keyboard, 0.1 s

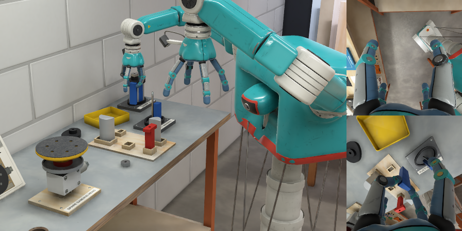R -147 606 1907, 0 100 0, 93 0 -36, 21, tips 0 -17 123, 68 0 123, 0 17 124, -68 0 123. L 59 382 1165, 0 100 0, -28 0 96, 126, tips 0 73 123, 73 0 123, 0 -73 123, -73 0 123. Base. Camera 801, 0 36 93, 100 -1 0

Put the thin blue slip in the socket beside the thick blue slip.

R> d6 w7 e10 x14
